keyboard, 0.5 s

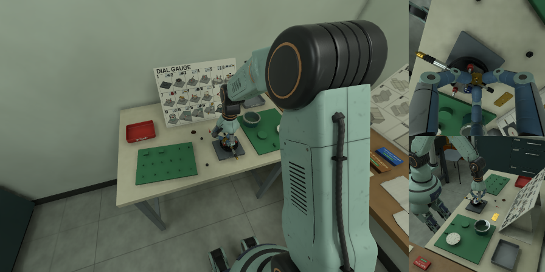R 97 586 470, 0 100 0, -34 0 94, 20, tips 0 -18 133, 16 9 133, -16 9 133. Base. Head -17 50. Camera 649, 0 77 64, 100 0 0

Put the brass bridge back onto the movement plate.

> d5 r35 w45 e1 z24 thumb 0 -15 1 index 12 7 1 middle -12 8 1
